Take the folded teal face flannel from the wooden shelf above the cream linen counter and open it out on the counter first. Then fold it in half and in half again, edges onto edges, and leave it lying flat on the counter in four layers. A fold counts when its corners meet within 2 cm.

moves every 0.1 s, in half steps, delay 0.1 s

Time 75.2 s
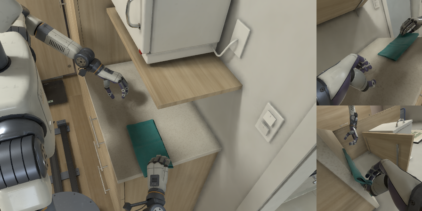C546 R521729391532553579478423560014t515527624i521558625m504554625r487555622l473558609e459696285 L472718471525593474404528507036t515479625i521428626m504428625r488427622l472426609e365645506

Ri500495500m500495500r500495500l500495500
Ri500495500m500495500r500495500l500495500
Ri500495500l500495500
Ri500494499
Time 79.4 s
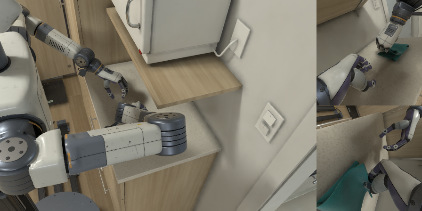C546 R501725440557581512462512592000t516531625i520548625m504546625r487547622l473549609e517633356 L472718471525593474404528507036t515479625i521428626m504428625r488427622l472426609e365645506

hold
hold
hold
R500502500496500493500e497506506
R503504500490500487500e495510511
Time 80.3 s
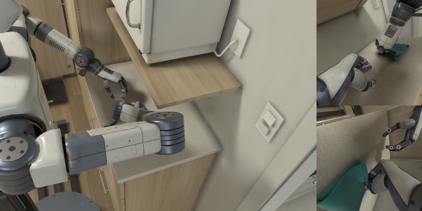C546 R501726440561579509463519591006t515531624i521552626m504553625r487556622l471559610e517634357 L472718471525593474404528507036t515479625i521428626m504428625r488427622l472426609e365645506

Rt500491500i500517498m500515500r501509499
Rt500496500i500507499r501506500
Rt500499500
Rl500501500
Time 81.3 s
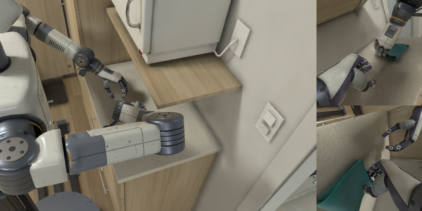C546 R500725441561579510463516592036t515522624i521572626m504572625r487572622l472574609e517636356 L472718471525593474404528507036t515479625i521428626m504428625r488427622l472426609e365645506

R471470516524504512500
R470462485515502522500
R468458458505500532500
R477468434491500536500
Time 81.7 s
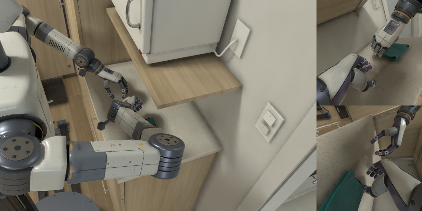C546 R494720445554581521465499594036t515522624i521572626m504572625r487572622l472574609e517648347 L472718471525593474404528507036t515479625i521428626m504428625r488427622l472426609e365645506

R487486427485500533500
R495498448486500520500
R498502476
R499500496497500503500
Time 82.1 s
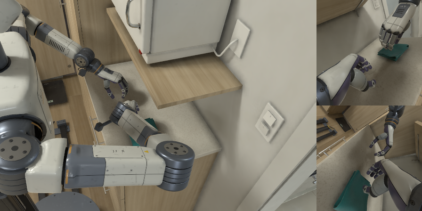C546 R490716433537592516466497594036t515522624i521572626m504572625r487572622l472574609e521640337 L472718471525593474404528507036t515479625i521428626m504428625r488427622l472426609e366645506

hold
hold
R501516499499500501500
R501530499497500503500
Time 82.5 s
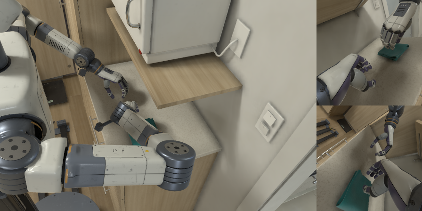C546 R490716432536592515466498594036t515522624i521572626m504572625r487572622l472574609e521640337 L472718471525593474404528507036t515479625i521428626m504428625r488427622l472426609e365645506

R501540499496498504500e496516507
R501540499e496514507
R503540497497500503500
R501536496497500503500
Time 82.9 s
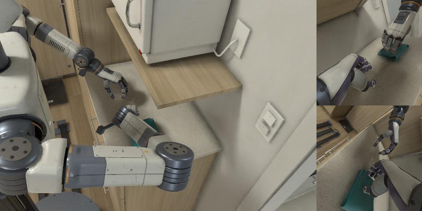C546 R490723432534593513465499594036t515522624i521572626m504572625r487572622l472574609e521642338 L472718471525593474404528507036t515479625i521428626m504428625r488427622l472426609e365645506

R503524497497500503500
hold
R500502500
hold
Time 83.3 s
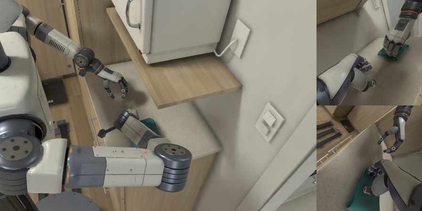C546 R491728431532594512465500594036t515522624i521572626m504572625r487572622l472574609e520645339 L472718471525593474404528507036t515479625i521428626m504428625r488427622l472426609e365645506

hold
hold
hold
Ri500499499
R501500499
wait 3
R498472493507500498500i500500501
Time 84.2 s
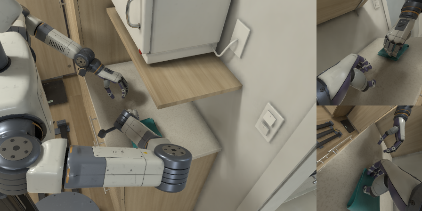C546 R491728431532594512465500594035t515522624i521571625m504572625r487572622l472574609e520645338 L472718471525593474404528507036t515479625i521428626m504428625r488427622l472426609e365645506

R497444483516502498500
R496430458523510505500
R496438432526520514500
R497446408530528523500
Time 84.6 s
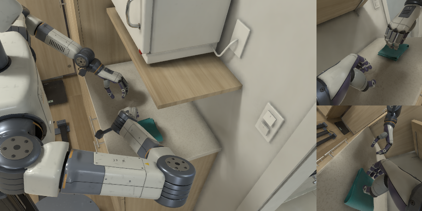C546 R490718426531593520469490594035t515522624i521571626m504572625r487572622l472574609e521645329 L472718471525593473404528507036t515479625i521428626m504428625r488427622l472426609e365645506

R495452393533534529500e452548318
R495456384535536533500e430540310
R493456383535538536500
R493456383535538536500
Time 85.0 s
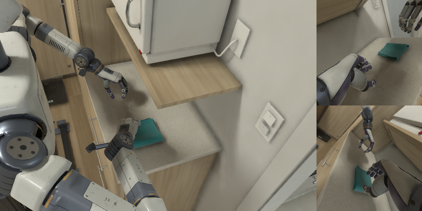C546 R489708406519592535495465594035t515522624i521571626m504572625r487572622l472574609e513653296 L472718471525593474404528507036t515479625i521428626m504428625r488427622l472426609e366645506

R492460390533534532500
R496476427522522521500
R498492468
hold
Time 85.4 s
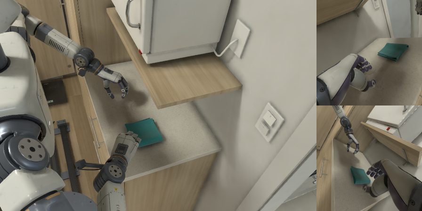C546 R487701389511586549520450584035t515522624i521571626m504572625r487572622l472574609e492654266 L472718471525593474404528507036t515479625i521428626m504428625r488427622l472426609e366645506

hold
hold
R499500499 L508502460499494496500
L515504423496488490500
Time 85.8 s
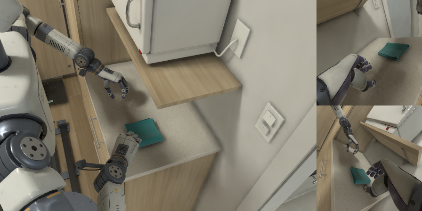C546 R487701389511587549520450584035t515522624i521571626m504572625r487572622l472574609e491654265 L472718471525593474404528507036t515479625i521428626m504428625r488427622l472426609e365645506

L519506405496484487500
L522504408496482487500
L524506406496482487500
L524510409494484489500
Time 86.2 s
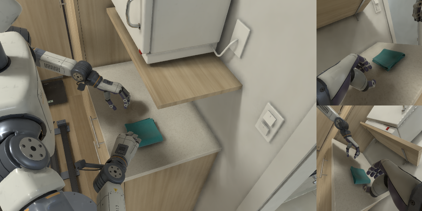C546 R487701389511587549520450584035t515522624i521571626m504572625r487572622l472574609e491654265 L476719453535590474407535496036t515479625i521428626m504428625r488427622l472426609e358673487

L525520422497490492500
L528528439
L527534454
L526534464
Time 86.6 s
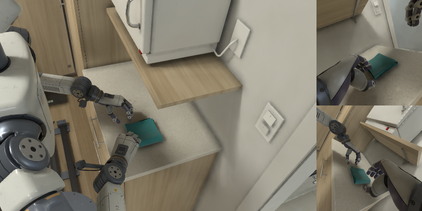C546 R487701389511587549520450584035t515522624i521571626m504572625r487572622l472574609e491654265 L482723439541588475409540490036t515479625i521428626m504428625r488427622l472426609e358691465

L524522481
L523508497
L520500508
L519500510
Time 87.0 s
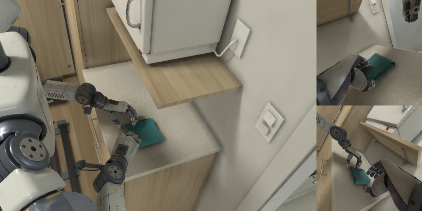C546 R487701389511587549520450584035t515522624i521571626m504572625r487572622l472574609e491654265 L486727435541588474409540490036t515479625i521428626m504428625r488427622l472426609e363696460

L513500507
hold
hold
hold
hold
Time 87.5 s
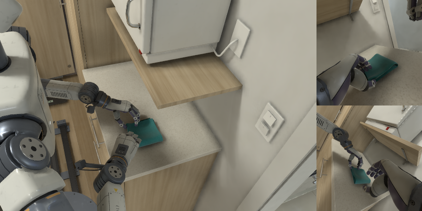C546 R487701389511587549520450584035t515522624i521571626m504572625r487572622l472574609e491654265 L489727437541588474409540490036t515479625i521428626m504428625r488427622l472426609e366697461

hold
hold
L499500499
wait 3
L503500503
L506500503
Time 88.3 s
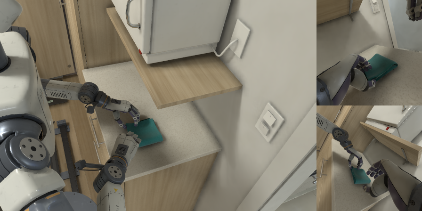C546 R487701389511587549520450584035t515522624i521571626m504572625r487572622l472574609e491654265 L488727436541588474409540490036t515479625i521428626m504428625r488427622l472426609e365697461

L509498503
L507498501
hold
L501500501
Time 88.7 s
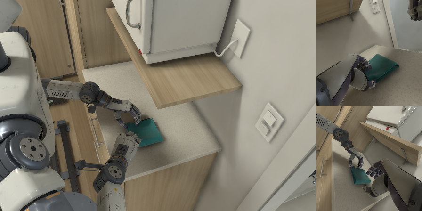C546 R487701389511587549520450584035t515522624i521571626m504572625r487572622l472574609e491654265 L490727437541588474409540490036t515479625i521428626m504428625r488427622l472426609e367697462

hold
hold
L487500499
L474498498
L469492509504508504500
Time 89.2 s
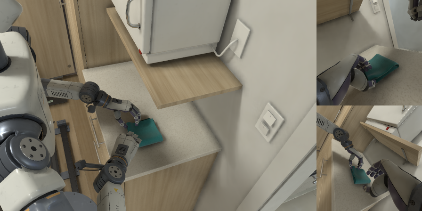C546 R487702389511587549520450584035t515522624i521571626m504572625r487572622l472574609e491654265 L488727437541588474409539490036t515479625i521428626m504428625r488427622l472426609e366697462

L472484526511520508500
L483476547519534515500
L491472561524544518500e553398659
L506476564523550514500e568384651
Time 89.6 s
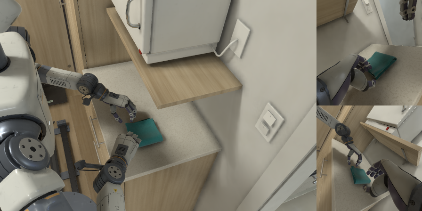C546 R487701389511587549520450584035t515522624i521571626m504572625r487572622l472574609e491654265 L483723443531592477406534508036t515479625i521428626m504428625r488427622l472426609e365688476

L514484558517554505500e570386623
L522492552508552497500e565410585
L531496546503548491500
L539502540501548490500
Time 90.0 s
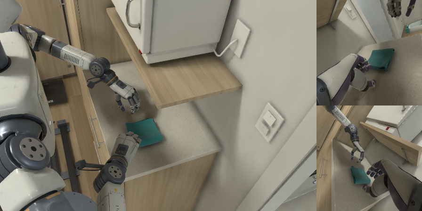C546 R487701389511587549520450584035t515522624i521571626m504572625r487572622l472574609e491654265 L486721454521595478414528543036t515479625i521428626m504428625r488427622l472426609e378668500

L543502539501552487500
L547502540500558486500
L549502541500560483500
L543500536500554486500
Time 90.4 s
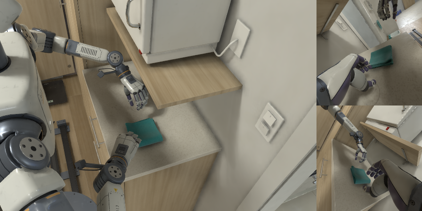C546 R487701389511587549520450584035t515522624i521571626m504572625r487572622l472574609e491654265 L494721462520594471437534570036t515479625i521428626m504428625r488427622l472426609e390670501

L524500518501532493500
L509500505
hold
L497500500500500500500
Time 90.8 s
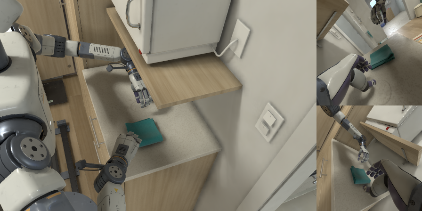C546 R487702389511587549520450584035t515522624i521571626m504572625r487572622l472574609e491654265 L499721465518593468454537581036t515479625i521428626m504428625r488427622l472426609e401675498

hold
hold
L481500471509498505500
L462496441519494512500
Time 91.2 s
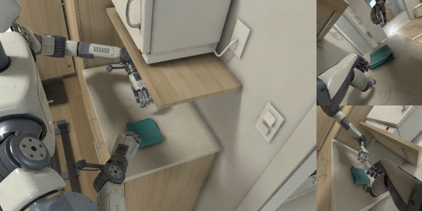C546 R487702389511587549520450584035t515522624i521571626m504572625r487572622l472574609e491654265 L498722465518593468454537581036t515479625i521428626m504428625r488427622l472426609e401675498

L446494420524492515500
L448494422526492514500
L453498425523494514500
L460504434519494512500
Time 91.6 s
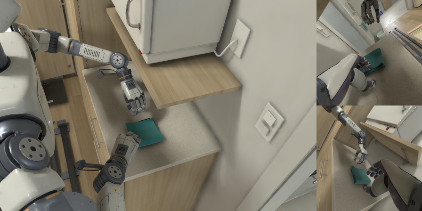C546 R487701389511587549520450584035t515522624i521571626m504572625r487572622l472574609e491654265 L488721451510598485447518583036t515479625i521428626m504428625r488427622l472426609e396670501

L475516454511496508500
L487530473
L498538487
L500538492
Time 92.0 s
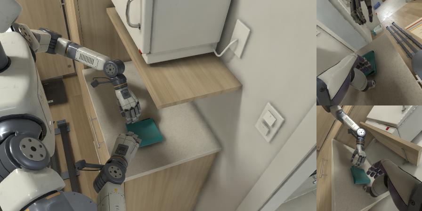C546 R487701389511587549520450584035t515522624i521571626m504572625r487572622l472574609e491654265 L484725443506600492445510583036t515479625i521428626m504428625r488427622l472426609e396671501

L503524494
L500510497
L500502500
hold
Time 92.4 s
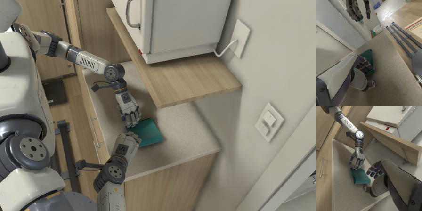C546 R487701389511587549520450584035t515522624i521571626m504572625r487572622l472574609e491654265 L484729442506599491445510583036t515479625i521428626m504428625r488427622l472426609e396673499

hold
L499472504
L495444511499498499500
L482436536493490493500
L464446563486482486500
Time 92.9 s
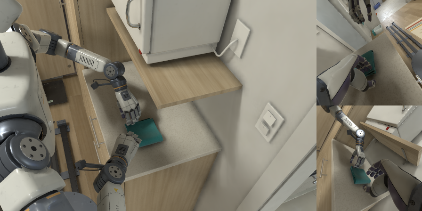C546 R487701389511587549520450584035t515522624i521571626m504572625r487572622l472574609e491654265 L484724443506599491444511582036t515479625i521428626m504428625r488427622l472426609e395671501

L449460587478474482500
L445464597476470479500
L452472587478472479500
L465478571483476483500
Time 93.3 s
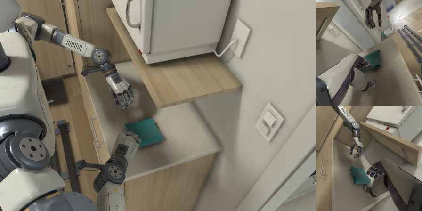C546 R487701389511587549520450584035t515522624i521571626m504572625r487572622l472574609e491654265 L476715457519596481435527571036t515479625i521428626m504428625r488427622l472426609e377654507

L470484560486480486500e458432504
L476488551488484489500e472442503
L484494531e486462503
L495498511e496486501
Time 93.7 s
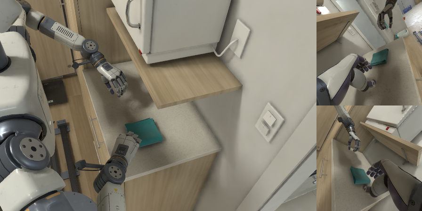C546 R487701389511587549520450584035t515522624i521571626m504572625r487572622l472574609e491654265 L470711469532591475429541558036t515479625i521428626m504428625r488427622l472426609e367640508

hold
L503500500500500500500
L500500500
hold
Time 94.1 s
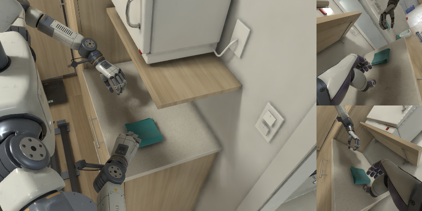C546 R487701389511587549520450584035t515522624i521571626m504572625r487572622l472574609e491654265 L469710471533591474429542556036t515479625i521428626m504428625r488427622l472426609e367638508

hold
hold
hold
hold
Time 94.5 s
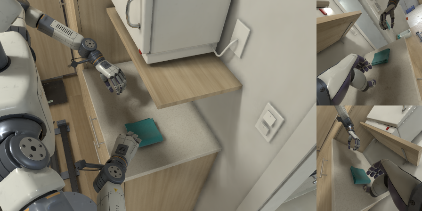C546 R487701389511587549520450584035t515522624i521571626m504572625r487572622l472574609e491654265 L469710471533591474429542556036t515479625i521428626m504428625r488427622l472426609e367638508

hold
hold
hold
hold
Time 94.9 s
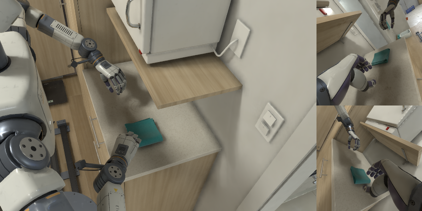C546 R487701389511587549520450584035t515522624i521571626m504572625r487572622l472574609e491654265 L469710471533591474429542556036t515479625i521428626m504428625r488427622l472426609e367638508

done
